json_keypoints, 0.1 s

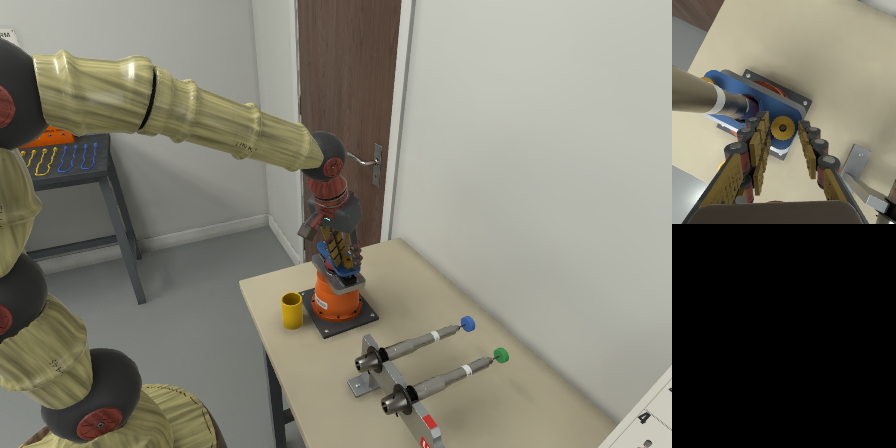R 530 57 1015, 31 13 -94, 37 -93 -1, 33. Camera 130 -501 1506, 47 72 -51, 84 -54 2
{"arm": {"points": [492.6, 41.4, 1127.9, 520.3, 81.8, 1015.2, 539.9, 32.5, 1014.8]}}

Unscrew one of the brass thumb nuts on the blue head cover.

{"arm": {"points": [489.6, 58.2, 1128.3, 529.3, 86.6, 1015.5, 530.8, 33.5, 1015.2]}}
